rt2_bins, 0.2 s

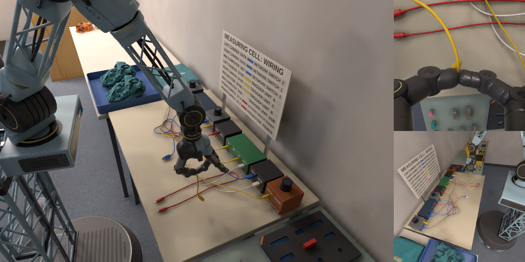R 578 -169 174, 8 2 -100, 99 13 9, 0, tips 0 -12 158, 30 95 176, 0 7 160, -30 103 173. Base. Camera 413 -843 909, 19 76 -62, 97 -23 1

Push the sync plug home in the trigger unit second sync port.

0 115 109 116 127 127 115 255 128 128 128 128 128 128 128 128 128 128 128 128 128 128 128
